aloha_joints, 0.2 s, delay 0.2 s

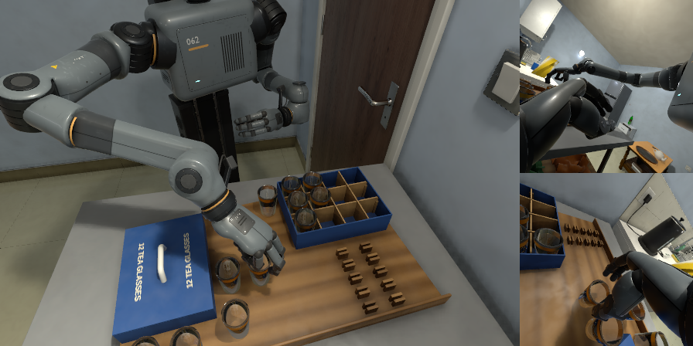R joints 66 73 -78 108 64 -41 37, 633 -196 107, 0 0 -100, 91 42 0, 62, tips 17 7 124, 27 86 125, 6 86 125, -13 40 66. L joints -37 15 -14 141 102 -70 -17, 245 -10 148, -42 -89 -15, -76 44 -47, 15, tips 17 -31 123, 25 -63 124, 6 -63 124, -14 -63 121. Torso joints 683. Camera 916 -343 627, -64 37 -68, 54 84 -5
[-0.638, 0.255, -0.237, 2.468, 1.788, -1.229, -0.305, 0.16, 0.017, -0.031, 0.123, 0.025, -0.063, 0.124, 0.006, -0.063, 0.124, -0.014, -0.063, 0.121, 1.154, 1.273, -1.357, 1.887, 1.111, -0.716, 0.654, 0.65, 0.017, 0.007, 0.124, 0.027, 0.086, 0.125, 0.006, 0.086, 0.125, -0.013, 0.040, 0.066, 0.683]

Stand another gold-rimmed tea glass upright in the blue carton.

[-0.637, 0.255, -0.237, 2.467, 1.788, -1.229, -0.305, 0.16, 0.016, -0.031, 0.123, 0.025, -0.063, 0.124, 0.006, -0.063, 0.124, -0.015, -0.063, 0.121, 1.135, 1.255, -1.363, 1.873, 1.080, -0.703, 0.668, 0.51, 0.017, 0.016, 0.124, 0.027, 0.078, 0.125, 0.006, 0.078, 0.125, -0.013, 0.040, 0.066, 0.683]
